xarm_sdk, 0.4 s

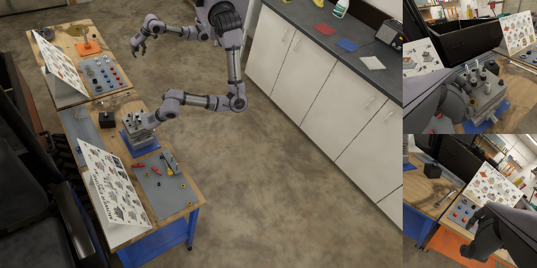R 380 -269 158, -1 0 -100, 98 17 -1, 19, tips 15 22 124, 23 71 125, 5 43 74, -11 40 66, -27 37 60. L 418 308 167, -9 -41 -91, -100 0 9, 5, tips 15 -33 124, 22 -61 125, 5 -44 63, -12 -42 56, -28 -40 51. Base. Camera 526 1228 1256, -25 -57 -78, -95 29 9
right.set_servo_cartesian([380.0, -269.1, 158.3, -179.7, -0.1, 100.1])
right.set_gripper_position(173)
right.move_thumb(15.1, 22.4, 124.3)
right.move_index(22.6, 70.5, 125.4)
right.move_middle(5.0, 43.3, 74.2)
right.move_ring(-11.3, 40.1, 66.0)
right.move_little(-27.0, 37.5, 60.0)
left.set_servo_cartesian([417.6, 308.2, 167.3, 174.1, -24.2, -87.7])
left.set_gripper_position(44)
left.move_thumb(15.1, -32.6, 123.8)
left.move_index(21.7, -60.7, 125.1)
left.move_middle(5.0, -44.5, 62.5)
left.move_ring(-11.7, -42.4, 56.3)
left.move_little(-27.6, -39.5, 51.4)
base.move(0.0, 0.0, 0.0)

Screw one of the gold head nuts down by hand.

right.set_servo_cartesian([379.8, -268.8, 158.1, -179.7, -0.1, 100.1])
right.move_thumb(14.8, 22.5, 123.7)
right.move_index(22.1, 70.7, 125.4)
right.move_middle(5.0, 43.2, 73.6)
right.move_ring(-11.3, 40.1, 65.4)
right.move_little(-27.1, 37.7, 60.3)
left.set_servo_cartesian([417.8, 309.0, 167.3, 174.0, -24.2, -87.4])
left.set_gripper_position(79)
left.move_thumb(15.0, -29.5, 123.8)
left.move_index(21.8, -62.8, 125.3)
left.move_middle(5.0, -44.5, 62.4)
left.move_ring(-11.6, -42.4, 56.2)
left.move_little(-27.4, -39.6, 51.4)
base.move(0.0, -0.1, 0.0)
